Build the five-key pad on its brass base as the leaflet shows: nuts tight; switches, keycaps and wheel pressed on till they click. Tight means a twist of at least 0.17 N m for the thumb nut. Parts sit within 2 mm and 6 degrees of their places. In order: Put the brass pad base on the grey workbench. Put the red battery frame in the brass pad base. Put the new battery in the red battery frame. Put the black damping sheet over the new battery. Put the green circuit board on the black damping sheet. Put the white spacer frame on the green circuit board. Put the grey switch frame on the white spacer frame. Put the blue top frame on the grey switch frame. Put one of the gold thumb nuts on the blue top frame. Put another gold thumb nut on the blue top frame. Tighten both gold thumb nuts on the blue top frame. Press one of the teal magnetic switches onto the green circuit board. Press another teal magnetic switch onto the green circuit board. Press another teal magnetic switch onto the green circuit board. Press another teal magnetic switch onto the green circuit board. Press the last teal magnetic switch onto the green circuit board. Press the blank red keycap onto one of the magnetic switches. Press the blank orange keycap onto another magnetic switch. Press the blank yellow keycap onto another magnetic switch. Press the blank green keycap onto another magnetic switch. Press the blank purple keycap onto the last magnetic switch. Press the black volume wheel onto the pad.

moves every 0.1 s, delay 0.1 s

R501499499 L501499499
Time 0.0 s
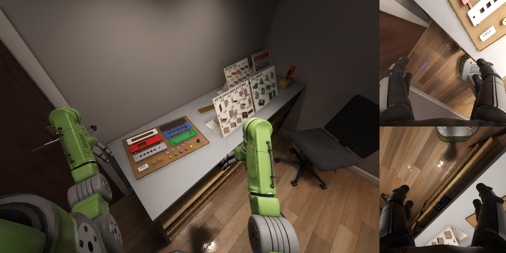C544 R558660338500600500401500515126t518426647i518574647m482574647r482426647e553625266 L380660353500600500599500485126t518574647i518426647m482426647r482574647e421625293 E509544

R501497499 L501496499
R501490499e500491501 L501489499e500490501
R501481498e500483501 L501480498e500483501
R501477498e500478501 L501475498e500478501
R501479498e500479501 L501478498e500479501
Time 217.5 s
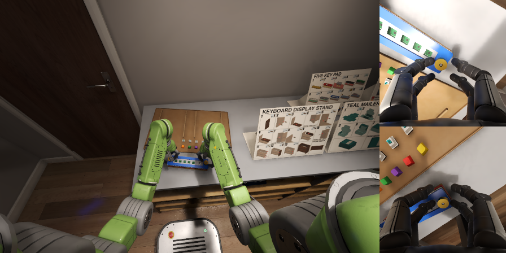C553 R523687331500600500580500440031t518476646i518524646m482523647r482476646e543635257 L470687335500600500410500457032t519524647i518476647m482476646r482523646e454644262 E494552

L501498499
hold
hold
Re500505502 L500499502e501505506
L500499505e501505508
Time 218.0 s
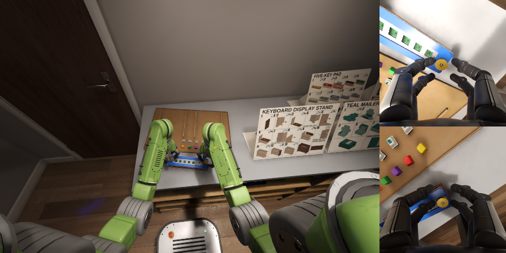C553 R523687331500600500580500440031t518476646i518524646m482523647r482476646e543635257 L470687335500600500410500457032t519524647i518476647m482476646r482523646e454644262 E494552

L500499504e501501506
Le500498503
L500500499
hold
Rt500502500i500497500m500497500r500502500 Lt500496500i500503500m500502500r500498500
R500500500t500508500i500492500m500491500r500508500 Lt500494500i500505500m500508500r500492500
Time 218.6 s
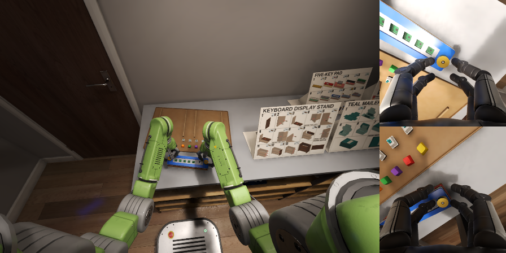C553 R523685331500600500580500440031t518476646i518524646m482523647r482476646e543635257 L470685337500600500410500457032t519524647i518476647m482477646r482523646e455643264 E494552

Rt500503500i500498500m500498500r500502500 Lt500494500i500505500m500510500r500490500
R500499500t500507498i500489497m500489496r500511497 Lt500494500i500505500m500505500r500496500
Rt500515494i500477490m500477489r500523490 Lt500499500i500505500m500505500r500495500
Rt500524489i500466482m500465481r500535482 Lt500498499i500501500m500501500r500500501
Rt500520489i500471483m500466481r500533481 Lt500488495i500515494m500515494r500485494
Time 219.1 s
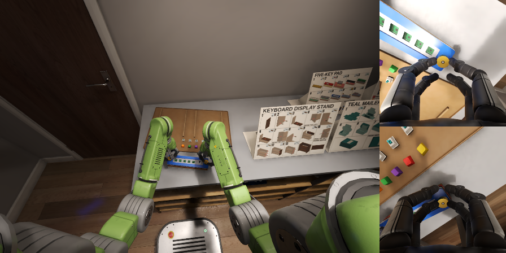C553 R523685331500600500580500440000t518490643i518506642m482514644r482486644e543635258 L470685337500600500409500457020t518518647i518482647m482485647r482515646e455643264 E494552

Rt500516492i500479488m500466481r500533481 Lt500478490i500528486m500527486r500473486
R500500499500502500500 L500500499500502500500t500473487i500535480m500533480r500466480
R502500498500515500500 L502499500500515500500t500475488i500533482m500524486r500476486
R503500496500527500500m500465481 L504499501500527500500t500477488i500532483m500522487r500478487
R502501497500521500500t500516491 L504499500500520500500t500478490i500530485m500520489r500480489
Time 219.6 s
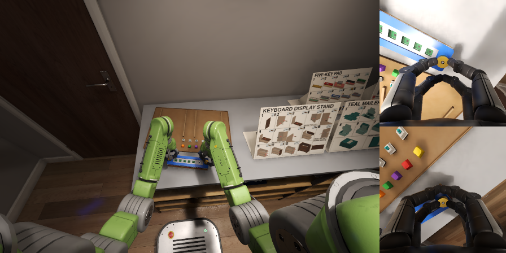C553 R523685331500600500570500429000t518492643i518501640m482514645r482486644e543635258 L471685337500600500404500472016t519515646i518484646m482495642r482505643e455643264 E494552

R501502498 L501499500500508500500t499479490i500529486m500518490r500481490
Rt500515492i500483490m500467482r500531483 Lt499479490i500528486r500482490
Rt500511494i500488494m500473487r500526487 Lt499480491i500528487m500517491r500483491
Rt500507497i500494498m500479491r500520492 Li500527487m500516491r500484491
Rt500502499i500499501m500485495r500514495 Lt499481492i500526488m500515492r500484492
Rt500498501i500505503m500491498r500507498 L500500500r500485492
Rt500497501i500506503m500493499r500506499 Lt499482492i501525489m500515493
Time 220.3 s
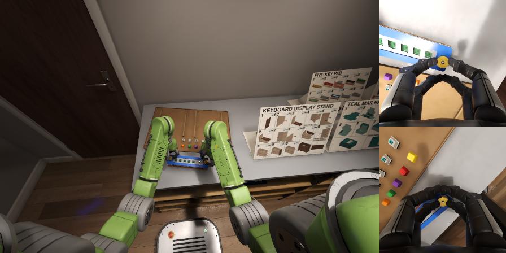C552 R523684331499600500561500421000t518491644i518502641m482514645r482486645e544636258 L471685338500600500401500484017t519516647i518483646m482495643r482505643e455642265 E494552

Rt500499500i500504502m500491498r500507498 Lm500514493r500486493
Rt500502499i500499500m500488497r500510497 Li501524489
Rt500504499i500496499m500487496r500511497 Lt499482492i501523489m500513493r500487493
Rt500504499i500495498m500485495r500512496 Lt499483493i501523490
Rt500504499i500495498m500484495r500513495 L500500501501505500500i501523490m500513494r500487494
Rt500504498i500494497m500483494r500515494 L502500501501513500500
